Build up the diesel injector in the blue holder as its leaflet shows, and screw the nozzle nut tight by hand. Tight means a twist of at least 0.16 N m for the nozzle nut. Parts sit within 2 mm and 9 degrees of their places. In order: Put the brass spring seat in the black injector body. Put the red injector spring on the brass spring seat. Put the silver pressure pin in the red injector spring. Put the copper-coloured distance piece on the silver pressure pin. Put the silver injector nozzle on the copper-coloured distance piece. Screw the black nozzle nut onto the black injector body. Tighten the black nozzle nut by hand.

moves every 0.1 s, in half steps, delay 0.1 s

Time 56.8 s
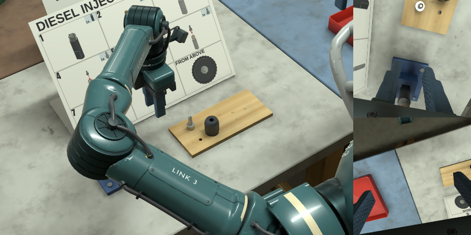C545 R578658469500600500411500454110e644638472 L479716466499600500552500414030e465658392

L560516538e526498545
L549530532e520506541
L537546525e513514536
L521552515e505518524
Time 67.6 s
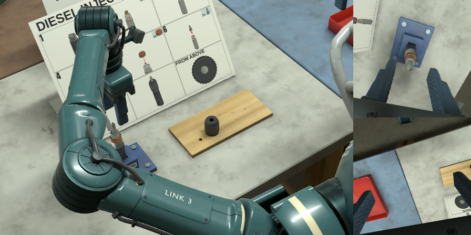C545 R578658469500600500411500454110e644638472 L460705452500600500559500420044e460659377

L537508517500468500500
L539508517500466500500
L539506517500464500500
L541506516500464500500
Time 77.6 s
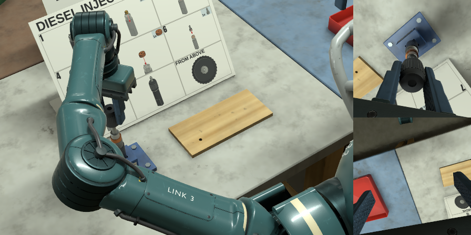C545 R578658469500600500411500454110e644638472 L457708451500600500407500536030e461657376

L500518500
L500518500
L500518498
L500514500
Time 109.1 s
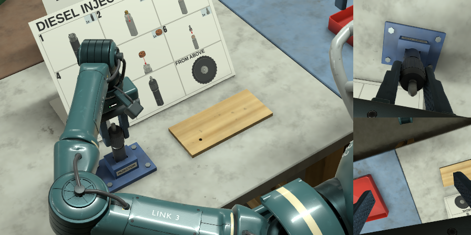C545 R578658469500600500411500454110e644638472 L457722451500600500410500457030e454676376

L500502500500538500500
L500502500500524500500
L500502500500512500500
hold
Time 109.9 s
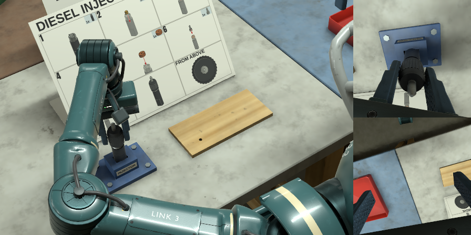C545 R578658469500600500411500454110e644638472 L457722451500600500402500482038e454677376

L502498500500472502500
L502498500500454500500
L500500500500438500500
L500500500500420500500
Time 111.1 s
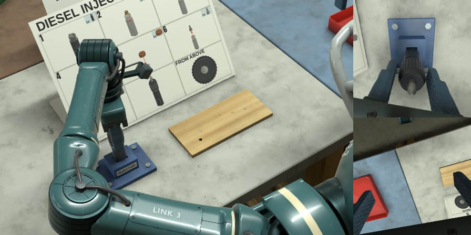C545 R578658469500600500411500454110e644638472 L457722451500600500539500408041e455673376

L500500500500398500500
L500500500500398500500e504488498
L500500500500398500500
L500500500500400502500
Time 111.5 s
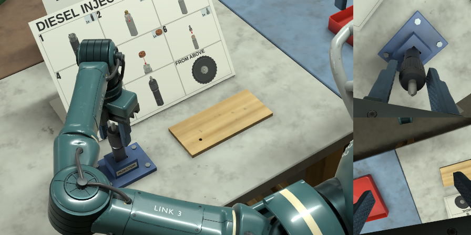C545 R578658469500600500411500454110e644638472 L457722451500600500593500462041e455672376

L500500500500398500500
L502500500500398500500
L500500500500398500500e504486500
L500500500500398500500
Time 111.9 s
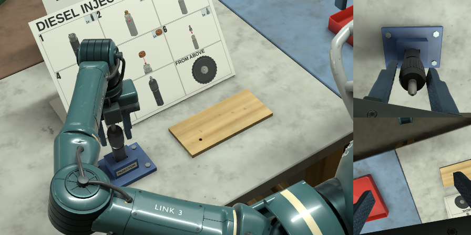C545 R578658469500600500411500454110e644638472 L457722451500600500592500539041e456671376

L500500500500398500500
L500502500500398500500
L500500500500398500500
L500498500500398500500e504488500
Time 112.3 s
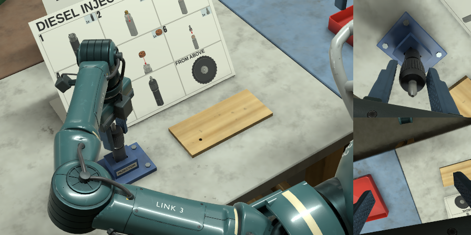C545 R578658469500600500411500454110e644638472 L457722451500600500538500592041e456669376

L500500500500400500500
L500500500500412500500
L500500500500430500500
L500500500500448500500
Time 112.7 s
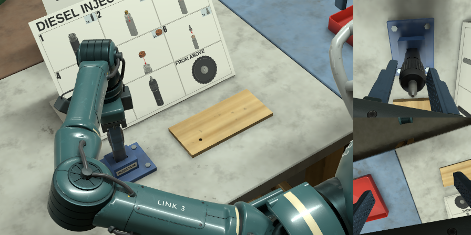C545 R578658469500600500411500454110e644638472 L457722451500600500469500595041e457667375

L502500500500466500500
L502500500500482500500
L500500500
hold
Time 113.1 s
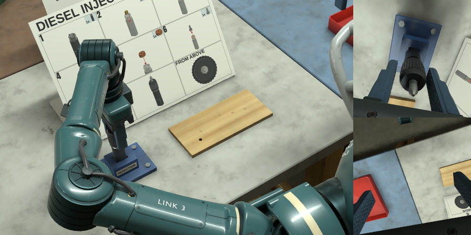C545 R578658469500600500411500454110e644638472 L457722451500600500448500586041e457667375

L500500500500502500495
hold
L500500500500500500495
L500500500500500500495
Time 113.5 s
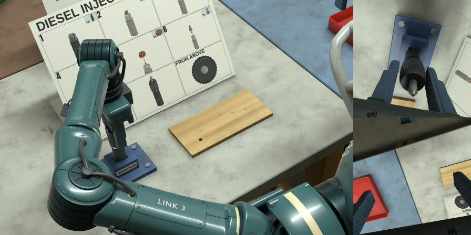C545 R578658469500600500411500454110e644638472 L457722451500600500449500586035e457667375

hold
L500500500498500500495
hold
L500500498500500500495
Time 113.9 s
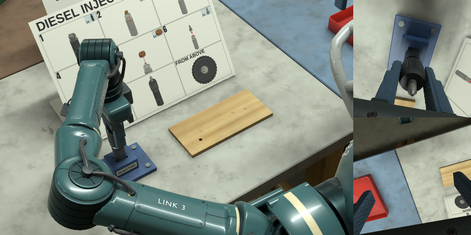C545 R578658469500600500411500454110e644638472 L457722451500600500449500586031e457666376

hold
hold
hold
L500500500498506500500
L500500500498514500500
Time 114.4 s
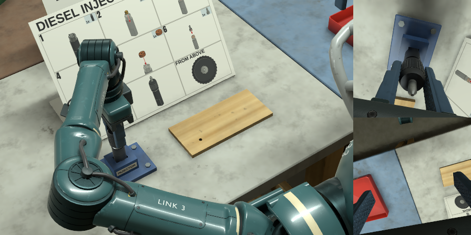C545 R578658469500600500411500454110e644638472 L457722451500600500449500586031e457667375

L500500500500524500500e502496500
L500502498500532500500
L500502498500542500500
L500502500500550500500
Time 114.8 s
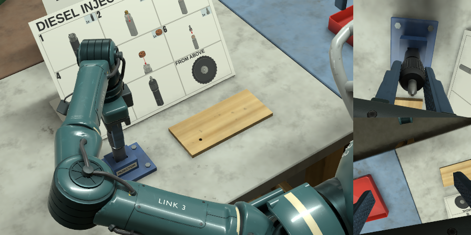C545 R578658469500600500411500454110e644638472 L457722451500600500468500595031e457667375

L500502500500552500500
L500502498500552500500
L500502498500552500500
L500502500500552500500
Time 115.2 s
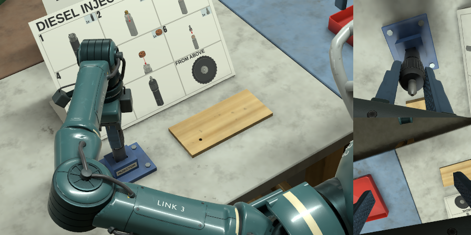C545 R578658469500600500411500454110e644638472 L457722451500600500503500600031e456668375

L500502500500552500500e500500502
L500502500500552500500
L500502500500552500500
L500502500500550500500
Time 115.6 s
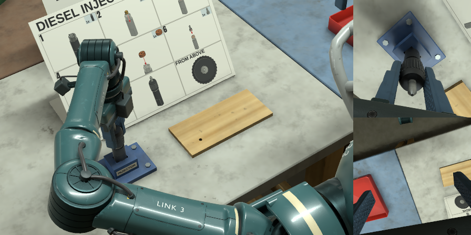C545 R578658469500600500411500454110e644638472 L457722451500600500542500591031e456668376

L500502500500544500500
L500502500500536500500
L500502500500526500500
L500502500500518500500
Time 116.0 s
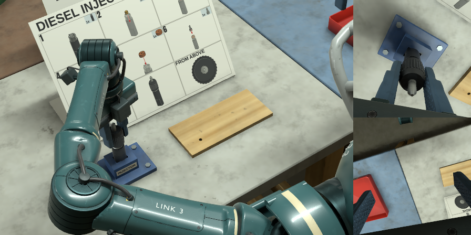C545 R578658469500600500411500454110e644638472 L457722451500600500570500572031e456670376

L500502500500510500500
hold
hold
L500502500500506500500
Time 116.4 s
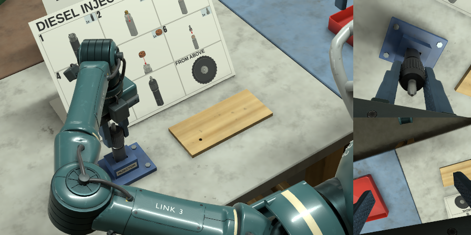C545 R578658469500600500411500454110e644638472 L457722451500600500576500565031e456670376

L500502500500514500500
L500502500500522500500
L500502500500532500500
L500502500500542500500e500498500
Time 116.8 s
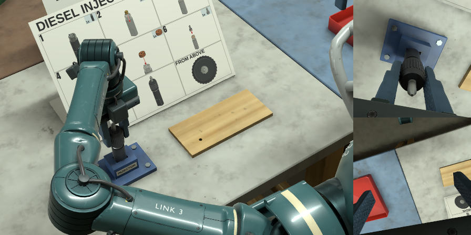C545 R578658469500600500411500454110e644638472 L457722451500600500582500557031e456670376

L500502500500548500500
L500502502500552500500
L500502502500554500500
L500502502500554500500
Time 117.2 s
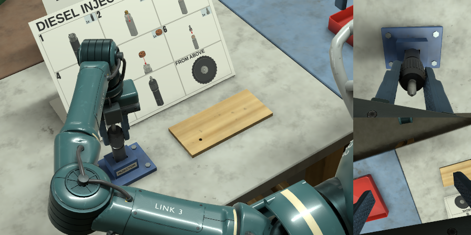C545 R578658469500600500411500454110e644638472 L457722451500600500598500519031e455671376

L500502500500554500500
L500502500500554500500
L500502500500552500500e500500498
L500502500500544500500
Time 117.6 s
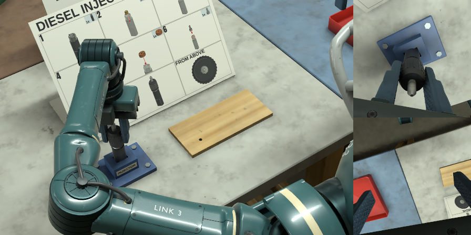C545 R578658469500600500411500454110e644638472 L457722451500600500598500482031e455672376

L500502500500536500500
L500502500500528500500
L500502500500518500500
L500502500500508500500
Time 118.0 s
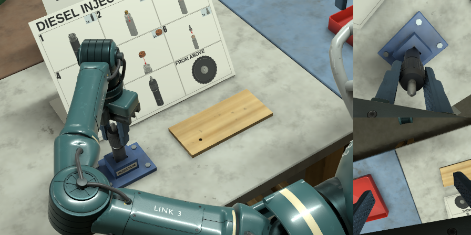C545 R578658469500600500411500454110e644638472 L457722451500600500589500455031e455672376

hold
L500502500500500500500
hold
L500502500500500500500
L500500500500506500500
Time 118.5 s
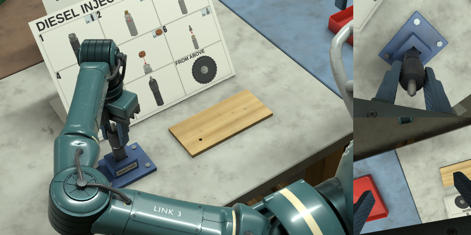C545 R578658469500600500411500454110e644638472 L457722451500600500587500451031e455672376

L500500500500514500500
L500502500500524500500
L500502502500532500500
L500502502500542500500
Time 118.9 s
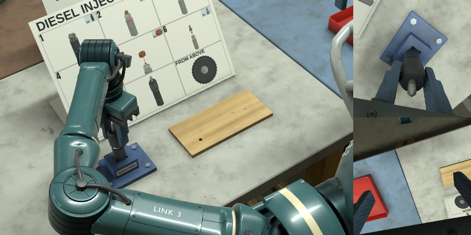C545 R578658469500600500411500454110e644638472 L457722451500600500579500439031e455672376

L500500500500550500500
L500500500500552500500e500500498
L500502500500552500500
L500502500500554500500
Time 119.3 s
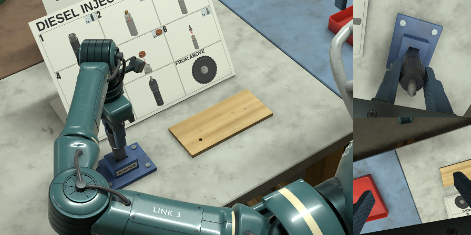C545 R578658469500600500411500454110e644638472 L457722451500600500551500414031e455673376

L500500500500554500500
L500502502500554500500
L500502500500552500500e500500500
L500502500500544500500
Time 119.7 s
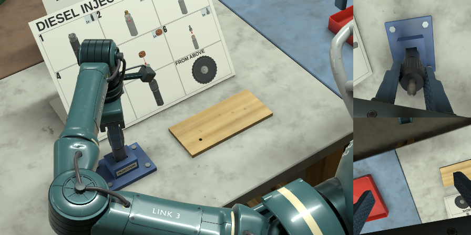C545 R578658469500600500411500454110e644638472 L457722451500600500512500401031e455674376

L500500500500536500500
L500500500500528500500
L500500500500518500500
L500500500500510500500
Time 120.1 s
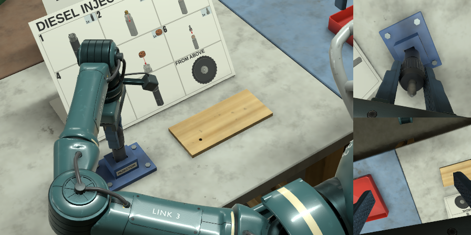C545 R578658469500600500411500454110e644638472 L457722451500600500485500401031e455674376

hold
hold
L500500500500506500500
L500500500500514500500
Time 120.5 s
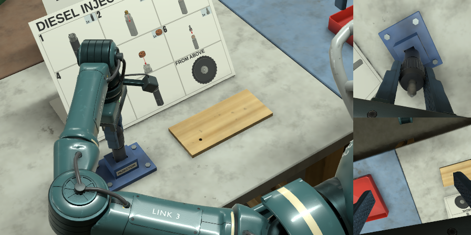C545 R578658469500600500411500454110e644638472 L457722451500600500483500401031e454674376

L500502500500524500500
L500502500500532500500
L500502500500542500500
L500502500500550500500e500500500
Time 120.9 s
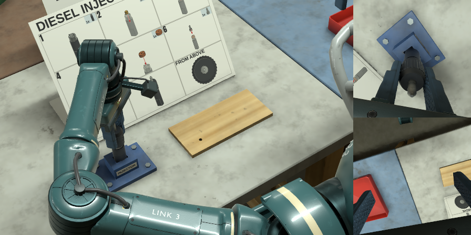C545 R578658469500600500411500454110e644638472 L457722451500600500463500407031e454675376

L500502500500552500500
L500502500500554500500
L500502500500554500500
L500502500500554500500
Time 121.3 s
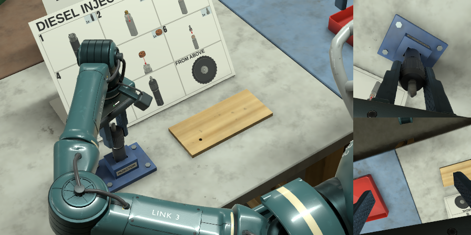C545 R578658469500600500411500454110e644638472 L457722451500600500429500430031e454675376

L500502500500554500500
L500502500500552500500e500498500
L500502500500544500500
L500502500500536500500
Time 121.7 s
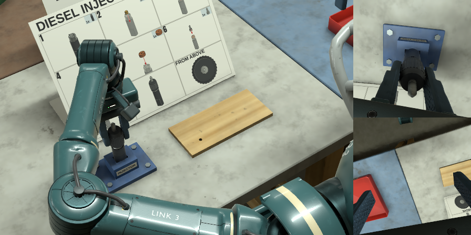C545 R578658469500600500411500454110e644638472 L457722451500600500407500463031e454676376

L500502500500528500500
L500502500500518500500
L500502500500508500500
hold
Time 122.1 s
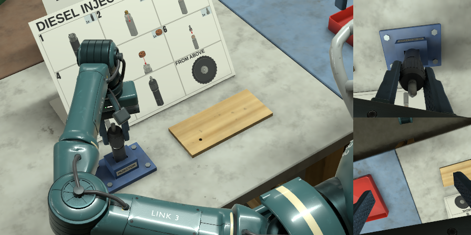C545 R578658469500600500411500454110e644638472 L457722451500600500402500481031e454676376

hold
L500502500500500500514
L500502500500500500510
hold
hold
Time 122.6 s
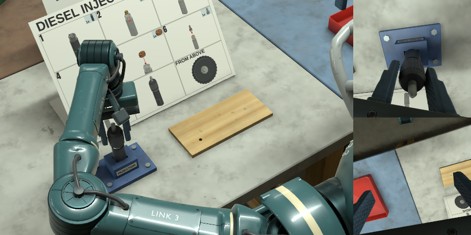C545 R578658469500600500411500454110e644638472 L457722451500600500402500482040e454676376

L500498500500492500500
L500498500500480500500
L500498502500464500500
L500500502500448500500
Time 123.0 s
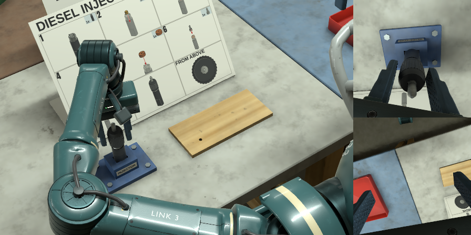C545 R578658469500600500411500454110e644638472 L457722451500600500403500474041e454676376

L500500500500430500500e502492500
L500500498500414500500
L500500498500404500500
L500500500500402500500
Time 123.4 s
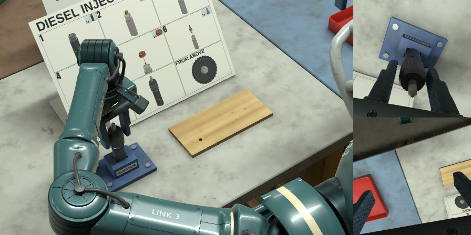C545 R578658469500600500411500454110e644638472 L457722451500600500436500423041e454675376

L500500500500400500500e502492500
L500500500500400500500
L500500500500402500500
L500500500500400500500e502492498
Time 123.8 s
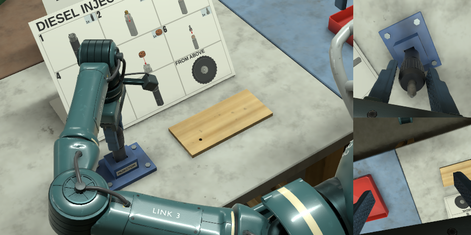C545 R578658469500600500411500454110e644638472 L457722451500600500498500400041e455674376

L500500500500400500500
L500500500500402500500
L500500500500400500500
L500500500500400500500e504488498
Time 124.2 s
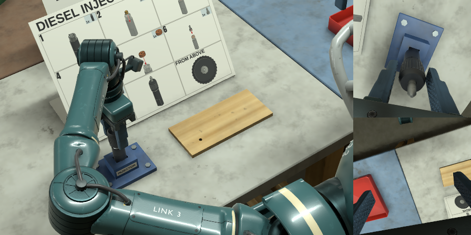C545 R578658469500600500411500454110e644638472 L457722451500600500568500426041e455673376

L500500500500400500500
L500500500500400500500
L500500500500400500500
L500500500500400502500
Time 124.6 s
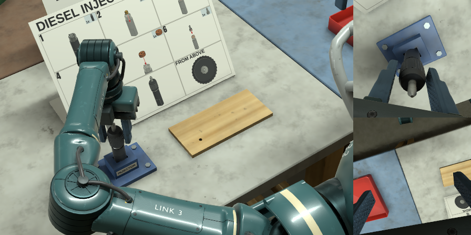C545 R578658469500600500411500454110e644638472 L457722451500600500600500494041e455671376

L500500500500400502500e504486500
L500500500500400500500
L500500500500402500500
L500502500500400500500
